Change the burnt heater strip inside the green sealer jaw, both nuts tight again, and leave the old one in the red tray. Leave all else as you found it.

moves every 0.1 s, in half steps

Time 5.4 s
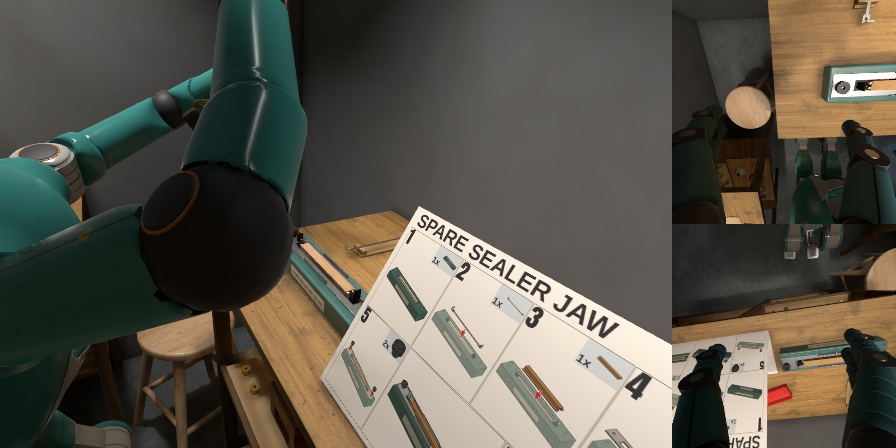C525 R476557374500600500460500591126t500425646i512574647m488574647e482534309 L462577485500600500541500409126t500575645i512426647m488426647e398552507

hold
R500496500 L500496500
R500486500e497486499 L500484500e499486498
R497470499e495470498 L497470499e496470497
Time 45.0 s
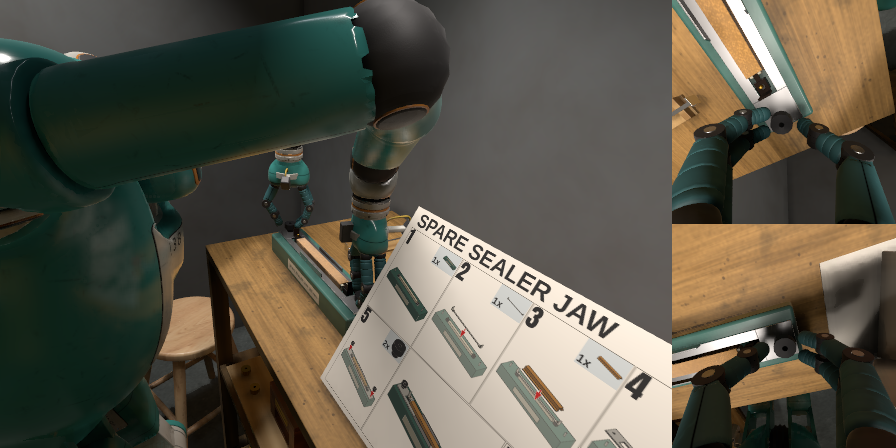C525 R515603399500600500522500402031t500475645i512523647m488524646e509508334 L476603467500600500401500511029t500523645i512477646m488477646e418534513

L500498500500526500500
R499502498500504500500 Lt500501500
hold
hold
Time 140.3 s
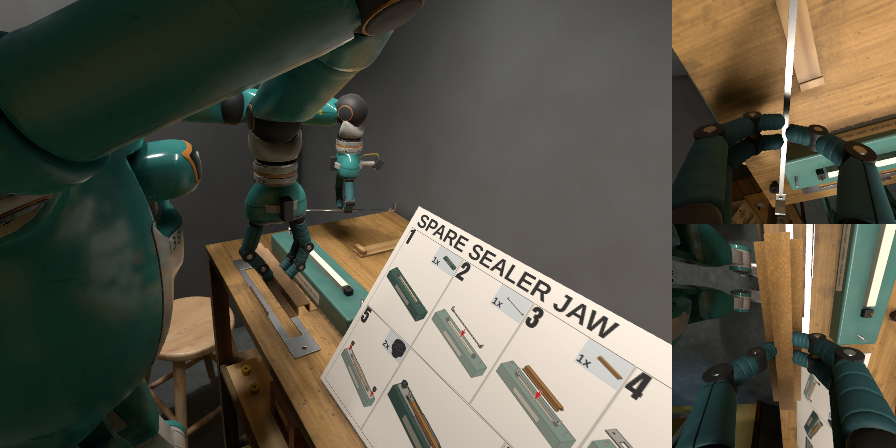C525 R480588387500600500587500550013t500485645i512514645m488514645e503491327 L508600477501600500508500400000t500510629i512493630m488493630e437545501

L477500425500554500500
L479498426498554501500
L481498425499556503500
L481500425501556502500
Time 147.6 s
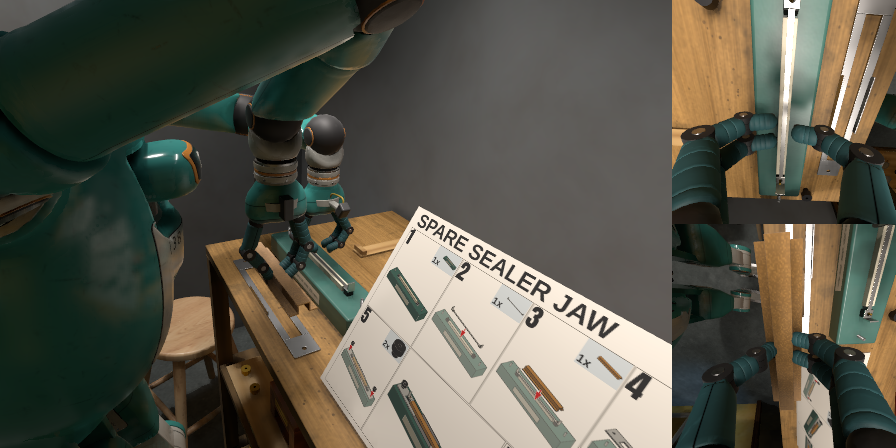C525 R480587387500600500587500550013t500485645i512514645m488514645e503491327 L495602433500600500413500450013t500516629i512485630m488485630e449549491

L460452522e475482530
L435462536
L416476547
L410482553
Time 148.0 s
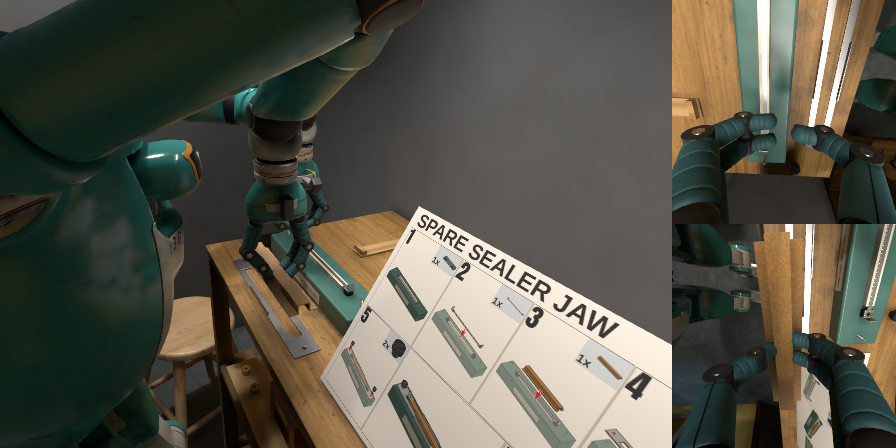C525 R480587387500600500587500550013t500485645i512514645m488514645e503491327 L483595440501600500413501451013t500516629i512485630m488485630e439545500

R501500506 L409486551
R506502517 L410486548
R514506538 L419486544501502502500
R522512563 L433490540
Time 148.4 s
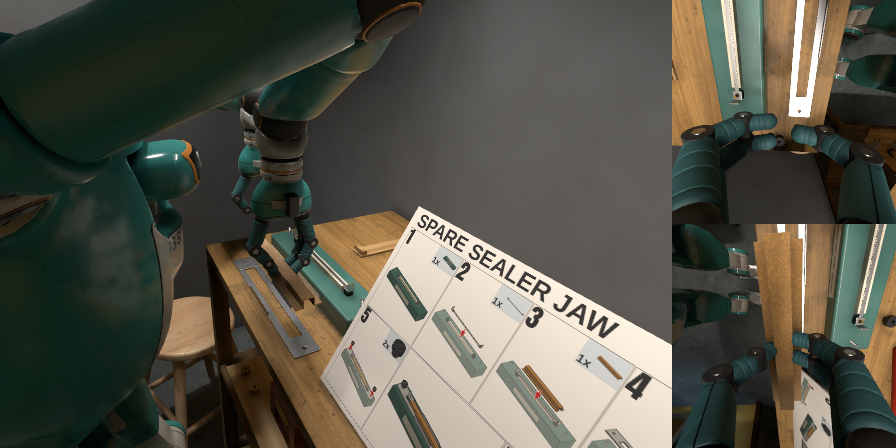C525 R482588393500600500587500549013t500485645i512514645m488514645e504492330 L462591451501600501413501451013t500516629i512485630m488485630e420539511

R528516584 L453494527
R533518595 L476498514
R537518598
R536516596e489534574 L498500501
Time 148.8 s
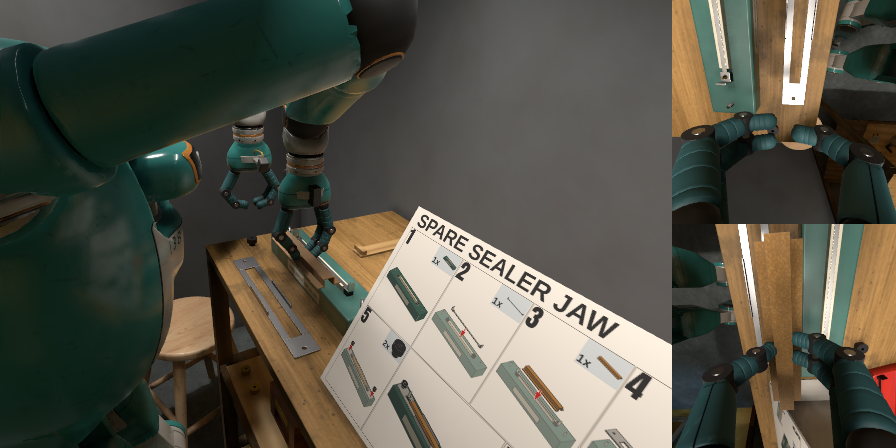C525 R489592413500600499587501549013t500485645i512514645m488514645e504500346 L457591454501600500413501451013t500516629i512485630m488485630e412536514

R530518590e486532571
R525522579502502499500
R521530561
R517534543
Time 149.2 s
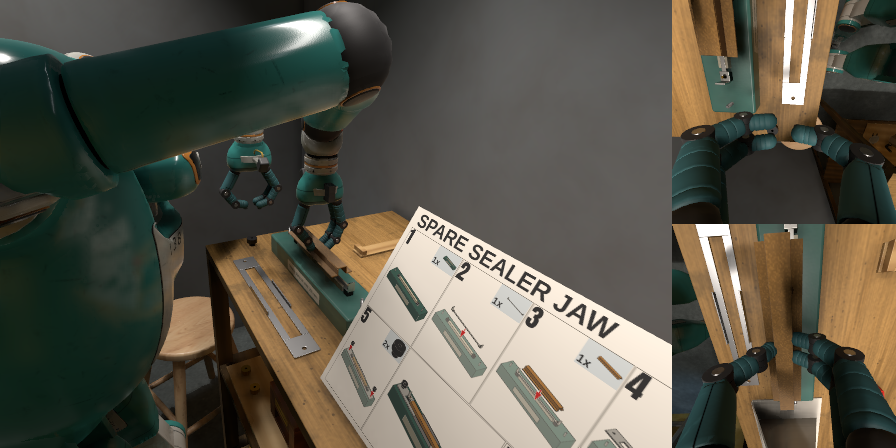C525 R495597429500600500587501549013t500485645i512514645m488514645e501508360 L457591454500600501413501451013t500516629i512485630m488485630e413536514

R509534527
R505524515
R504514507
hold
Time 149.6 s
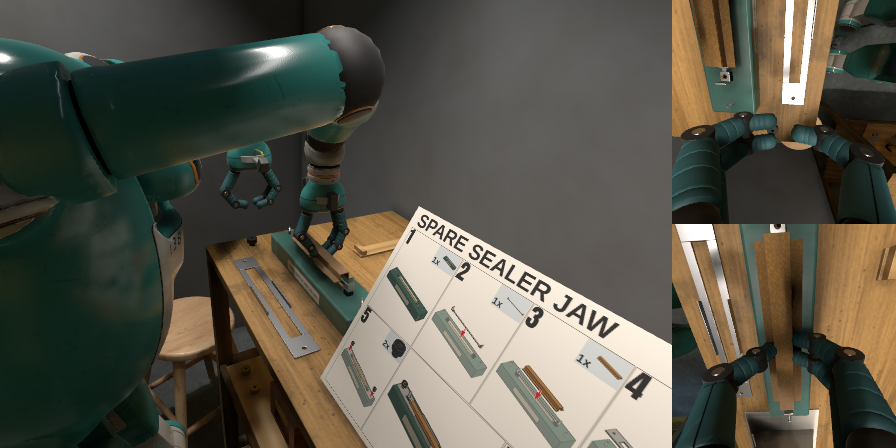C525 R496602432500600500587500549013t500485645i512514645m488514645e500513364 L457591454500600501413501451013t500516629i512485630m488485630e413536514

hold
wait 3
R500502500 L502498499
hold
R500502500
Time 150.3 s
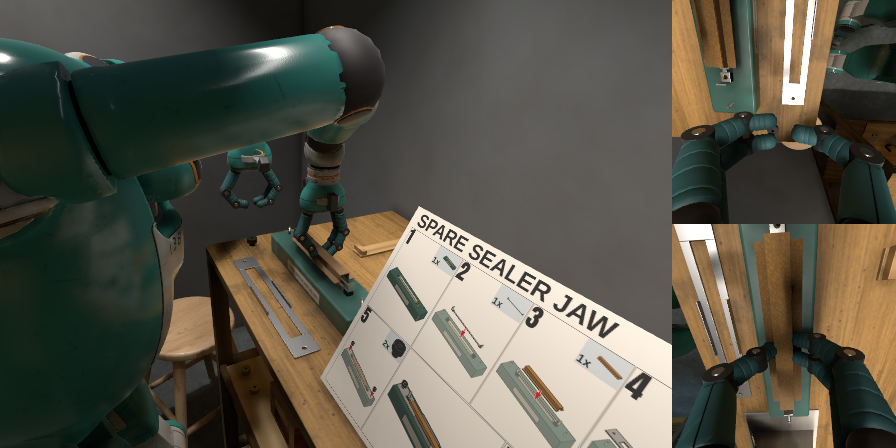C525 R496602432500600500587500549013t500485645i512514645m488514645e500514364 L458591454500600500413500451013t500516629i512485630m488485630e413536514

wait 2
Lt500502503i500498503m500498503
Lt500514513i500486512m500486512
Lt500533518i500464518m500464518
Lt500549514i500451514m500451514
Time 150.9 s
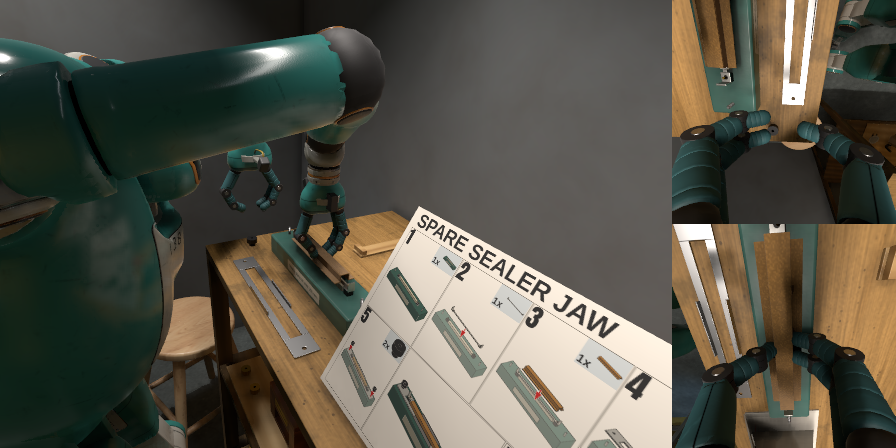C525 R496602432500600500587500549013t500485645i512514645m488514645e500514364 L458591454500600500413500451027t500523637i512478638m488479638e413536514

Lt500543506i500455505m500455505
Lt500528500
Lt500515497i500487497m500486497
Li500495499
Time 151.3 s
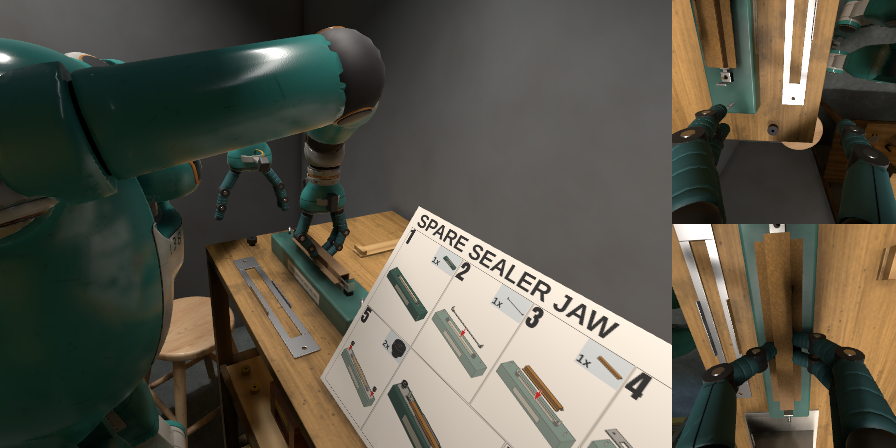C525 R496602432500600500587500549013t500485645i512514645m488514645e500514364 L458591454500600500413500451126t500572647i512429647m488429647e413536514

hold
R500502500 Lt500492500i500508500m500508500
R501508502500498500500 Lt500488500i500512500m500512500
R501512502 Lt500488500i500511500m500512500
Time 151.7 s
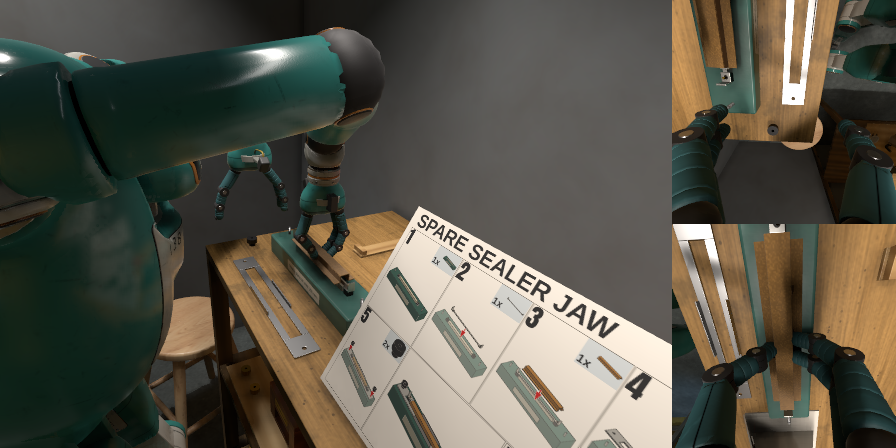C525 R496603432500600500587500549013t500485645i512514645m488514645e500514364 L458591454500600501413501451117t500568646i512434647m488433647e413536514

R500510500 Lt500491499i500510499m500511499
R500508500 Lt500493500i500511500m500511500
Lt500495500i500511500m500512500
R501504502 Lt500494500i500512500m500512500
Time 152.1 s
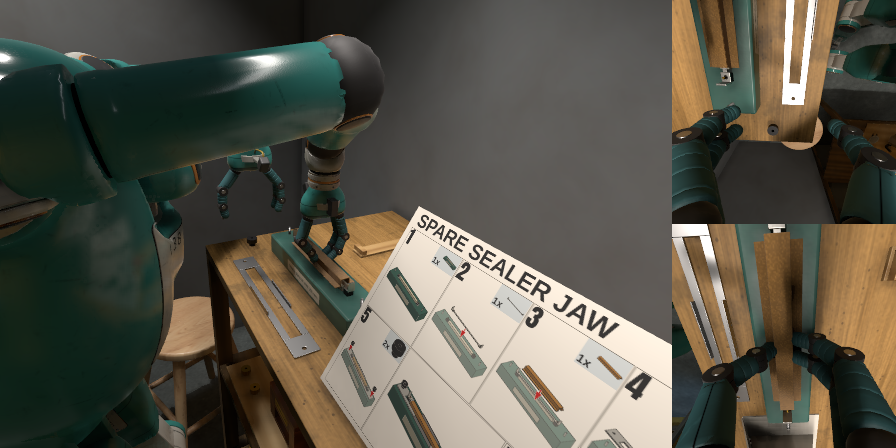C525 R496605432500600500587500549013t500485645i512514645m488514645e500515364 L458591454500600500413500451094t500558646i512446647m488447647e413536514

R502502504 Lt500494500i500511500m500512500
R504502503 Lt500493500i500511500m500512500
R504500503 Lt500492500i500512500m500512500
Lt500491500i500512500m500512500
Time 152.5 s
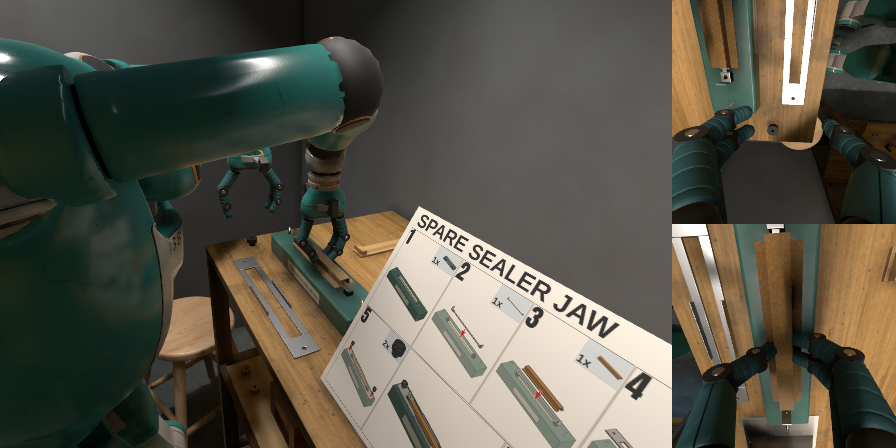C525 R496605432500600500587500550013t500484645i512514645m488514645e500516365 L457590454500600501413501451073t500550646i512459647m488461647e413536514

R501502502 Lt500491500i500512500m500511500
R501506502 Lt500491500i500505500m500505500
R501508502 Lt500491500i500505500m500505500
R500508500 Lt500489500i500504500
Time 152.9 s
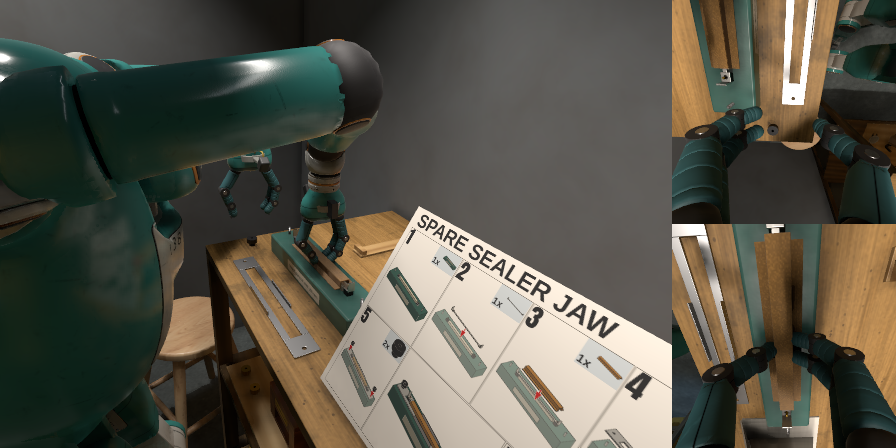C525 R496606433500600500587500549013t500485645i512514645m488514645e500517365 L458591454500600500413500451054t500540646i512469647m488470647e413536514

R500508500 Lt500496500i500501500m500501500
Lt500490498i500510498m500509498
Lt500496500i500501500m500501500
Lt500490498i500507499m500507499
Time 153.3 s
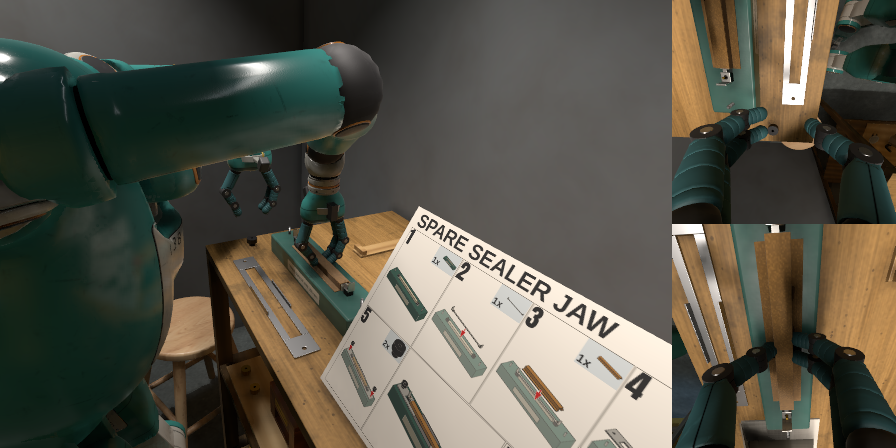C525 R496607432500600500587500549013t500485645i512514645m488514645e500517365 L458591454500600501413500451038t500530645i512475646m488475646e413536514

Lt500499501i500497501m500497501
hold
Rt500519491i500486494m500486494 L499498503t500502501
Rt500499500i500499500m500499500 L497496508t500501500i500498500
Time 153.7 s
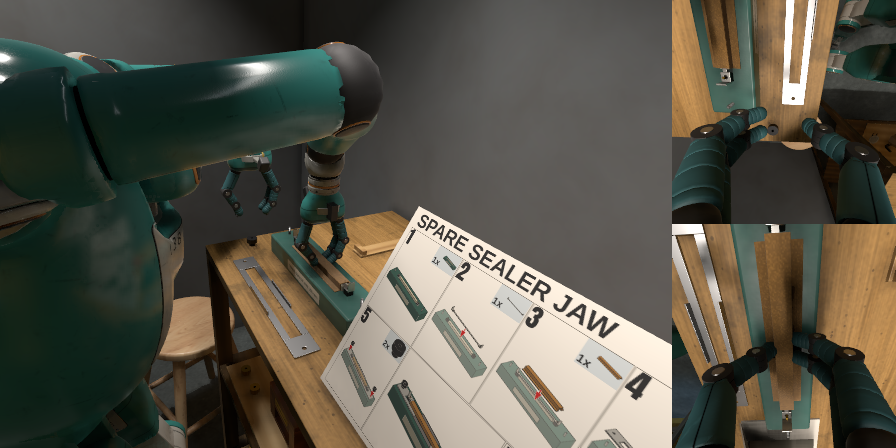C525 R496607432500600500587500549013t500485645i512515645m488515645e500517365 L457590454500600501413500451039t500529646i512473647m488473647e413536514

R500498500t500498500i500501500m500501500 L496490515
R502492499t500497500i500502500m500502500 L493480526m500499500
R496482495t500498500i500504500m500504500 L492478529
R487468491t500493500i500509500m500509500e498468492 L494482523
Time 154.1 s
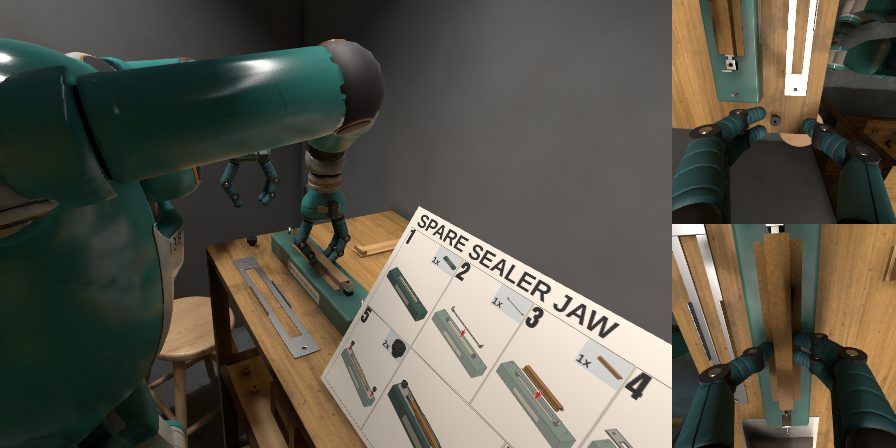C525 R496606432500600500587500549018t500481645i512517646m488517646e501516364 L456587458500600501413501451040t500529646i512472647m488472647e407532515

R469466482t500483500i500517501m500517501e497458488 L496488515
R447476468t500482500i500517501m500517501
R430494461t500487500
R426510458500502500500i500507500m500507500
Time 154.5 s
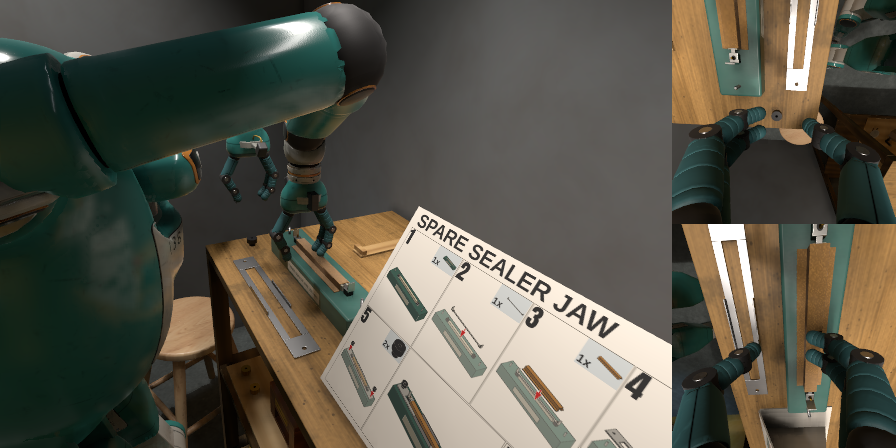C525 R485601426500600500587499550053t500464645i512534647m488534647e500508361 L456585461500600500413500451040t500529646i512472647m488472647e405530516

R432528462
R445544469e495504513
R462548476e494512516
R478538486
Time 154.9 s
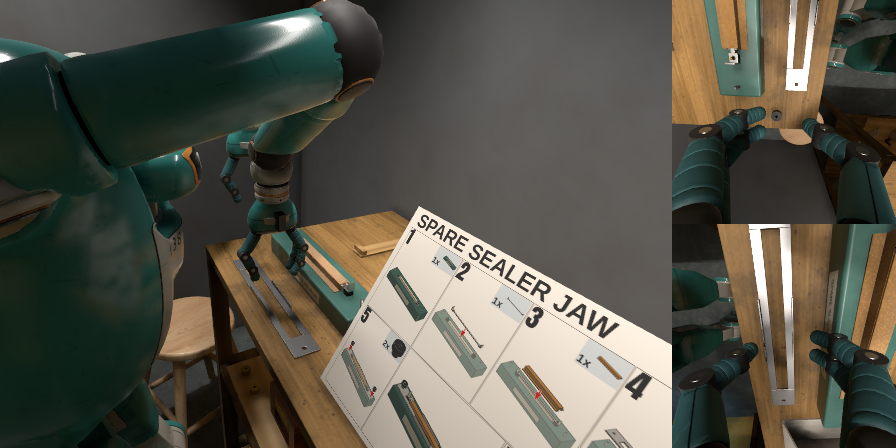C525 R473609419501600500587499549057t500462645i512537647m488537647e499508363 L456586461500600500413500451040t500529646i512472647m488472647e405531516

R488520495
R495510498
hold
hold
hold
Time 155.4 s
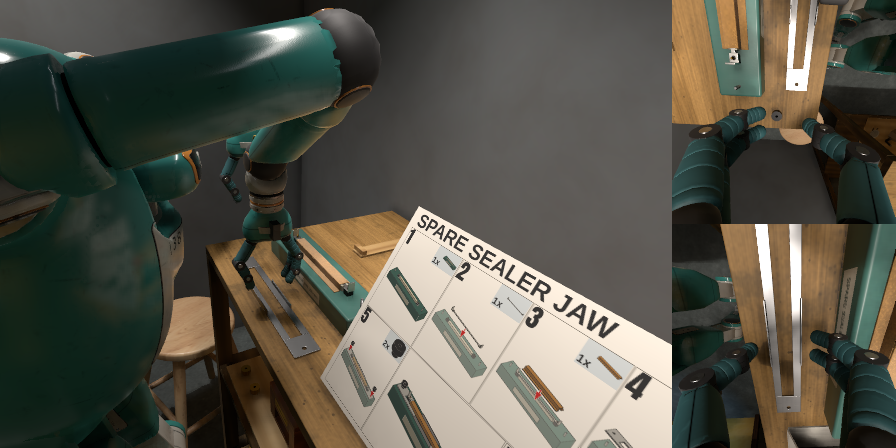C525 R472611419500600500587499549057t500462645i512537647m488537647e499510364 L456585461500600500413500451040t500529646i512472647m488472647e405530516

hold
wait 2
R500506500t500503500i500498500m500498500
R500514500t500510499i500492499m500492499
R500524500t500505500i500496500m500496500
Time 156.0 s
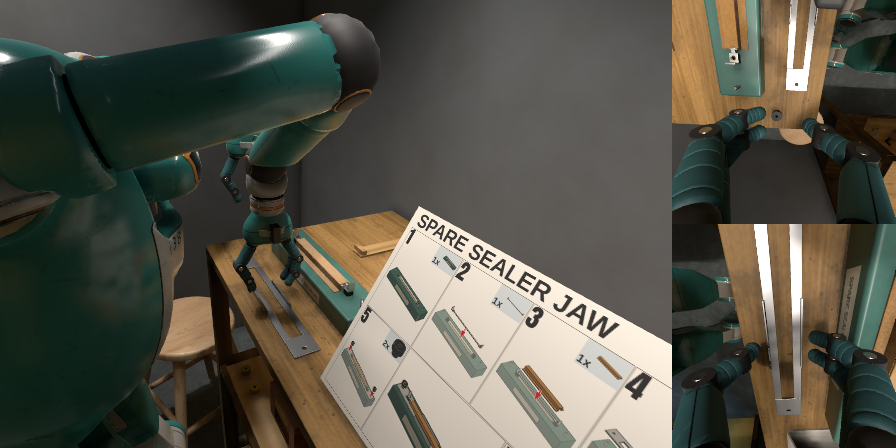C525 R472614419500600500587499549049t500467645i512533646m488533646e499511365 L456585461500600500413500451040t500529646i512472647m488472647e405530516

R501528502t500499500i500500501m500500501
R500528500i500503500m500503500
R499526498
R502520499
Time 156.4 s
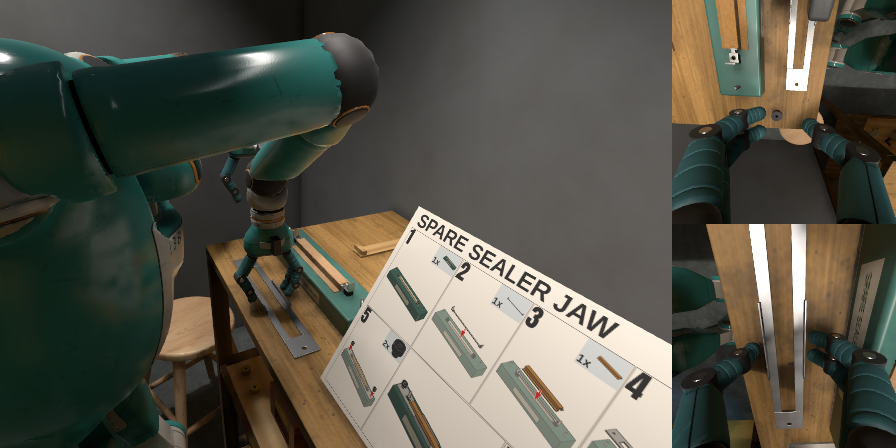C525 R472619418500600500587500549053t500465645i512535646m488534646e499515366 L456585461500600500413500451040t500529646i512472647m488472647e405530516

R503514501
hold
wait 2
Rt500505500i500496500m500496500
hold
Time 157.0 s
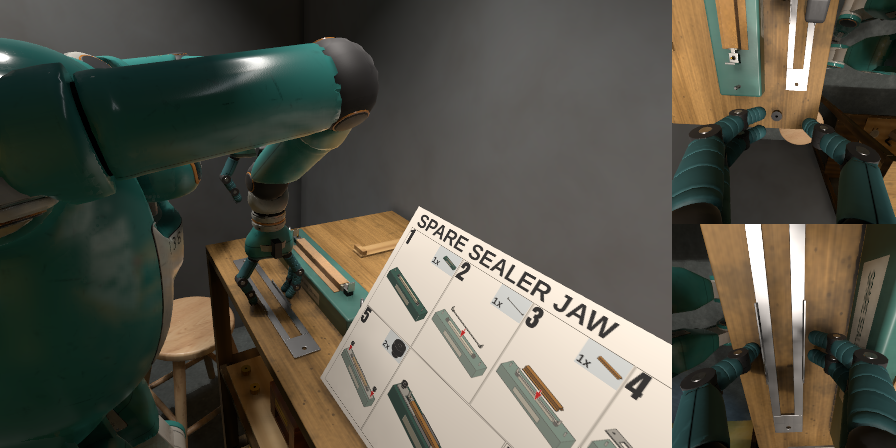C525 R472620419500600500587500549052t500465645i512534646m488534646e499516366 L456585461500600500413500451040t500529646i512472647m488472647e405530516

hold
Rt500505500i500496500m500496500
Rt500505500i500496500m500496500
R500504500i500496500m500496500
R500500500t500507499i500496500m500496500
R500494500t500522493i500485496m500485496
